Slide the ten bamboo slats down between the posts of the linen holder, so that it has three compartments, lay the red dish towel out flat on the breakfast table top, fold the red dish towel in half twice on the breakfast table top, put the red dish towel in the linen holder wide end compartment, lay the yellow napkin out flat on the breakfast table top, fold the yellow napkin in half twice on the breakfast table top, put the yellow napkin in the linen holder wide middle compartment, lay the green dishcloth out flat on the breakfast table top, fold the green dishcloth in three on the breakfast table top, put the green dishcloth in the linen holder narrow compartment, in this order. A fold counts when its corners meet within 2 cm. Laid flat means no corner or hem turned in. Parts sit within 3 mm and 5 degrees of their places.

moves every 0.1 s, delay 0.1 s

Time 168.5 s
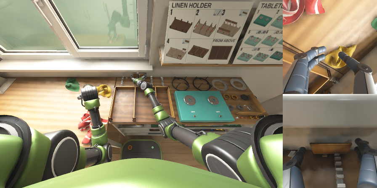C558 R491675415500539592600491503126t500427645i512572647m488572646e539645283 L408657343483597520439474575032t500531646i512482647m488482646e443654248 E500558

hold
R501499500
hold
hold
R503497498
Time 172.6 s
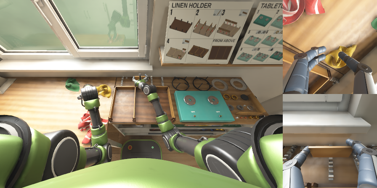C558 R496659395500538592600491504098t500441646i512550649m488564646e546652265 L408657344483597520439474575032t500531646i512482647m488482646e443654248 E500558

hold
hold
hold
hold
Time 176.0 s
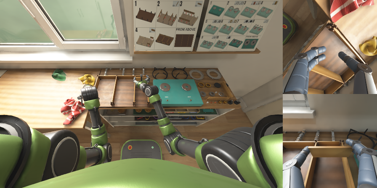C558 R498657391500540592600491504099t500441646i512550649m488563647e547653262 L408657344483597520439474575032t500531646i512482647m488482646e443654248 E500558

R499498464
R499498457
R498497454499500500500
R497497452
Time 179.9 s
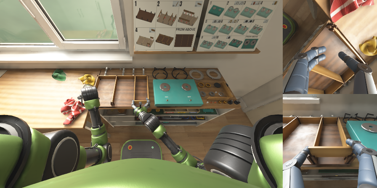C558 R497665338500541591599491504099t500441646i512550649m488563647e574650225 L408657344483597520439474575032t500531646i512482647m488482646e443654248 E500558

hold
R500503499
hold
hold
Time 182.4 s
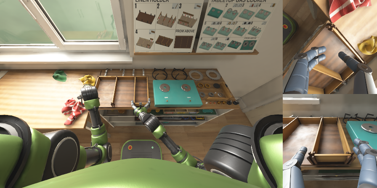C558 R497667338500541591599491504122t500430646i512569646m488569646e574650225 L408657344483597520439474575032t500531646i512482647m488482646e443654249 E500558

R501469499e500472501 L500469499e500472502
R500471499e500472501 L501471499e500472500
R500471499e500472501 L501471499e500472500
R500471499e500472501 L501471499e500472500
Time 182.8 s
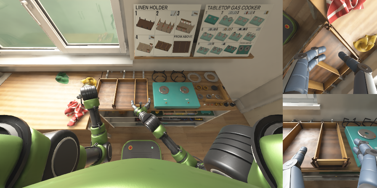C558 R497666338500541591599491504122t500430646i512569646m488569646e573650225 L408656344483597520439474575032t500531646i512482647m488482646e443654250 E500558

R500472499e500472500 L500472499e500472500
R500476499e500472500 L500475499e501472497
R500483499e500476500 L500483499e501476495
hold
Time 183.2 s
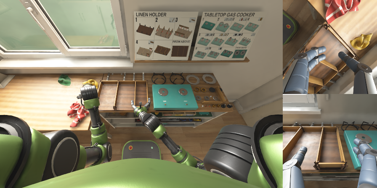C558 R497666338500541591599491504122t500430646i512569646m488569646e573650225 L408656344483597520439474575032t500531646i512482647m488482646e443654250 E500558

hold
hold
hold
R512498503503500494500t500504499i500495500m500494500
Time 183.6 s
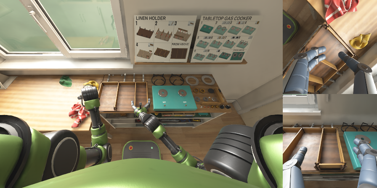C558 R497667338500541591599491504122t500430646i512569646m488569646e574650225 L408658344483597520439474575032t500531646i512482647m488482646e443654248 E500558

R524497507507499487500t500511499i500488500m500487500
R532497511510498480500t500511500i500488500m500487500
R534497513511497476500t500512500i500488500m500488500
R534496513511496474500t500512500i500488500m500487500 L504500498500501500500
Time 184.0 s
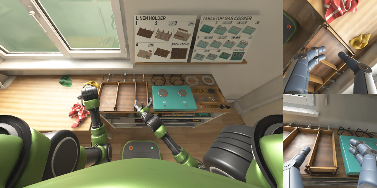C558 R504667340504534594597477504099t500440645i512557647m488556646e574649222 L408657344483597520439474575032t500531646i512482647m488482646e443654248 E500558

R535496513511495472500t500512500i500488500m500487500 L509502498500502500500
R535497513512494470500t500512500i500488500m500487500 L515504497500504500500
R535499512512493467500t500512500i500488500m500488500 L522505497500506500500
R534500512511493464500t500512500i500488500m500488500 L529506497501508500500
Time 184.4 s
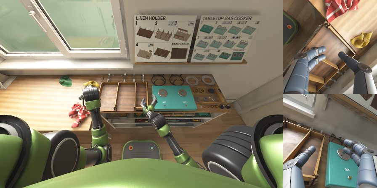C558 R515666345507520598585448505069t500455646i512543647m488541646e571649218 L411658344484597520441474576032t500531646i512482647m488482646e443654247 E500558

R533500512511492461500t500512500i500488500m500488500 L536508497501510500500
R532500512510491458500t500512500i500488500m500488500 L539510497501511500500
R532500511508489455500t500511500i500489500m500495500 L541511496500512500500
R532499511506488452500t500505500i500495500m500495500 L541511495500512500500
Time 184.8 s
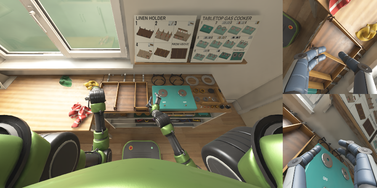C558 R525665349503506600556417503040t500470646i512528647m488527646e568648215 L421661343486596522449473582032t500531646i512482647m488482646e444654242 E500558

R532499511504487450500i500499500m500499500 L542511494500511499500
R530499512501486448500t500505498i500497499m500495499 L542511493500511499500
R528500512498486446500t500502500i500498500m500498500 L541512493500511499500
R527500511494485445500t500504499i500496499m500497499 L540512493500511500500
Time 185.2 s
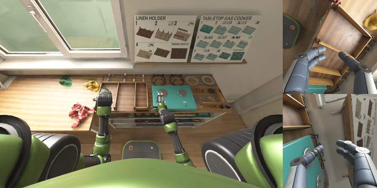C558 R535665353490503599504400503030t500476645i512524646m488523646e562649214 L435665342488596524460473588032t500531646i512482647m488482646e443654237 E500558

R526501510490485445500t500499501i500501501m500501501 L539512494501512500500
R526500510485485447500i500500501m500501501 L539512495501512500500
R526500510481486449500 L539511495501512499500
R525500511478486451500 L540511495500511499500
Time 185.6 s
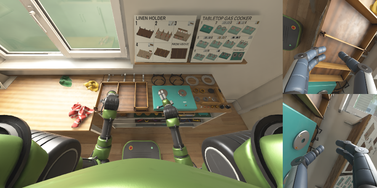C558 R542666357480523595446416509030t500476646i512523647m488523647e558651219 L447669340491596526471473592032t500531646i512482647m488482646e441654232 E500558

R523501511475487454500 L541511494500511499500
R521501510472488457500 L542511494500511499500
R519501510470489461500 L543512493500511499500
R517501510469490465500 L543511494500512500500
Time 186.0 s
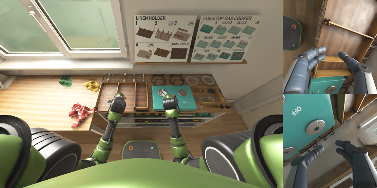C558 R550668360487556582411456515030t500476646i512523647m488523647e556654233 L460672339495596527482473595032t500531646i512482647m488482646e438653231 E500558

R516503510469492470500 L542512494500512500500
R515504510469493474500 L541512495500511500500
R514505510469494477500 L541513495500510499500
R514505509470495480500 L539515495500508499500
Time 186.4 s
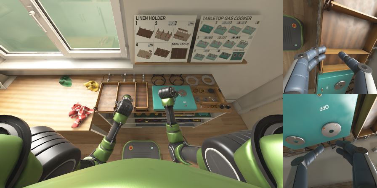C558 R556670363503581558401493515030t500476646i512523647m488523647e553654252 L474676337497596527494473596032t500531646i512482647m488482646e437653232 E500558

R513505508472496483500 L538518496
R512506507474497487500 L537520497
R512507507475498489500 L537521498
R511507506477499491500 L537522498
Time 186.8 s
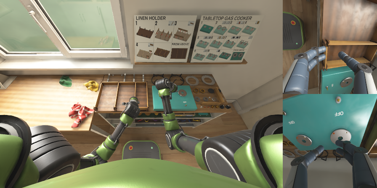C558 R560672365517593531402515509030t500476646i512523647m488523647e549652267 L486682336499596527499473596032t500531646i512482647m488482646e437654236 E500558

R509507506478499492500 L536524499
R506507504480499494500 L532527499
R504507503482499495500 L525529499
R502505501487500497500 L516530499
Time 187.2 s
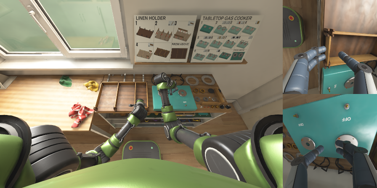C558 R563675366525597508403525502030t500476646i512523647m488523647e547648279 L497690336499596527499473596032t500531646i512482647m488482646e439654240 E500558

L509528498
R500500500497500499500 L503523499
L501518498
R500499499 L500511499
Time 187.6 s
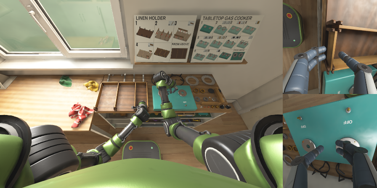C558 R564676366527596500404527500030t500476646i512523647m488523647e547646283 L500699336500596527499473596032t500531646i512482647m488482646e440654242 E500558

hold
hold
hold
hold
Lt500484501i500518494m500518493
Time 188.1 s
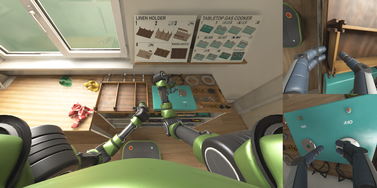C558 R564676366527596500404527500030t500476646i512523647m488523647e547646284 L500701336500596527499473596032t500531646i512482647m488482646e440654242 E500558

Lt500485501i500520492m500519492
Lt500484500i500519492m500518492
Lt500489499
Lt500486497i500509494m500508496
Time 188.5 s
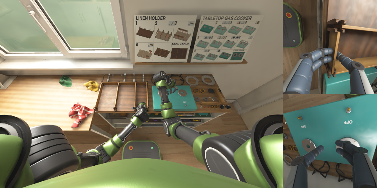C558 R564676366527596500404527500030t500476646i512523647m488523647e547646284 L500701336500596527499473596001t500517647i512499640m488499640e440654242 E500558

Lt500480495i500513492m500512494
Lt500477493i500516489m500515492
Lt500475489i500517488m500516490
Lt500472485m500517488
Lt500472486
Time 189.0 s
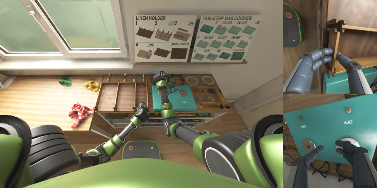C558 R564676366527596500404527500030t500476646i512523647m488523647e547646284 L500701336500596527499473596000t500515649i512499640m488499640e440654242 E500558

hold
hold
L499499499
L498499499
L496499499
L495499499
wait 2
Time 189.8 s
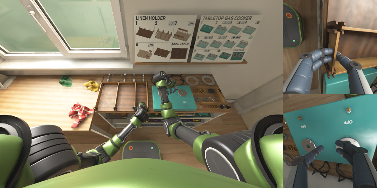C558 R564676366527596500404527500030t500476646i512523647m488523647e547646283 L499701336500596527499473596000t500515648i512499640m488499640e440654241 E500558

hold
hold
Lt500511500i500490505m500490505
Lt500513498i500482506m500482506
Lt500511497i500480508m500480508
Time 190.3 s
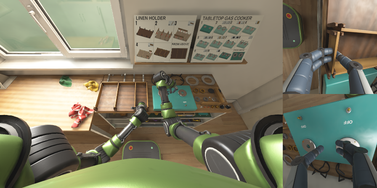C558 R564676366527596500404527500030t500476646i512523647m488523647e547646283 L498701336500596527499473596005t500518648i512496642m488496642e439654241 E500558

Lt500514497i500483504m500483504
Lt500504499i500496501m500496501
Lt500499500i500502499m500502499
Lt500495500i500505499m500505499
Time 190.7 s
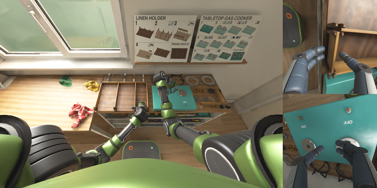C558 R564676366527596500404527500030t500476646i512523647m488523647e547646284 L498701336500596527499473596034t500531645i512479647m488479647e439654241 E500558

hold
Lt500498500i500502500
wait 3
L500492499
L500484500
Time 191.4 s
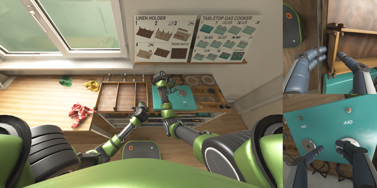C558 R564676366527596500404527500030t500476646i512523647m488523647e547646284 L498701336500596527499473596026t500526645i512483646m488483646e439654241 E500558

L502473500
L504465500500501500500
L510461499
L517460499501502500500
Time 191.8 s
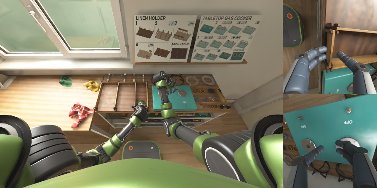C558 R564676366527596500404527500030t500476646i512523647m488523647e547646284 L499694336500596527499473596025t500526645i512483646m488483646e440654241 E500558

L526463499501502500500
L530466500501503500500
L528472500500503500500
L523478501
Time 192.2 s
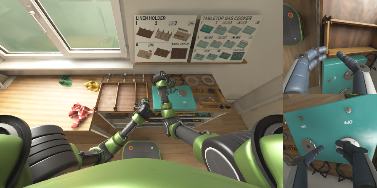C558 R564676366527596500404527500030t500476646i512523647m488523647e547646284 L504684336500596528501472596025t500526645i512483646m488483646e444654246 E500558

L514486500
hold
L502497499
hold
